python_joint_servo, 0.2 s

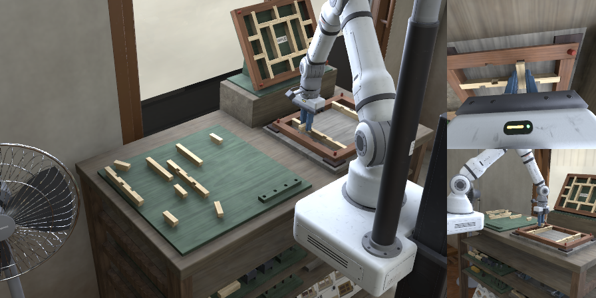R joints 28 40 108 2 30 61, 562 -239 66, 0 0 -100, 100 -1 0, 15. Torso joints 588. Camera -490 996 996, 65 -53 -54, -63 -78 1
arm.servo_j([0.483, 0.695, 1.889, 0.035, 0.524, 1.067])
arm.gripper.move(0.015)
torso.move(0.588)

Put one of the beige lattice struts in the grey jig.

arm.servo_j([0.481, 0.698, 1.897, 0.023, 0.502, 1.089])
arm.gripper.move(0.000)
